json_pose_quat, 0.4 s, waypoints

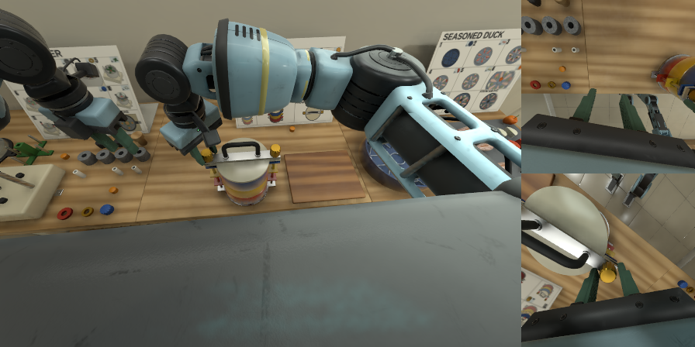R 419 103 202, 0 0 -100, -74 68 0, 34. L 437 292 233, 0 0 -100, -24 -97 0, 43. Base. Head -6 60. Camera 148 -7 557, 49 -5 -87, -10 -99 0
{"right": {"position": [0.419, 0.103, 0.202], "rotation": [0.000, -0.403, 0.915, 0.000], "gripper": 0.034}, "left": {"position": [0.437, 0.292, 0.233], "rotation": [0.001, 0.993, -0.120, -0.001], "gripper": 0.043}, "base": [0.000, 0.000, 0.000], "head": [-0.101, 1.051]}

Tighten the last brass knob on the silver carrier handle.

{"right": {"position": [0.419, 0.103, 0.201], "rotation": [0.000, -0.402, 0.916, 0.000], "gripper": 0.000}, "head": [-0.099, 1.050]}
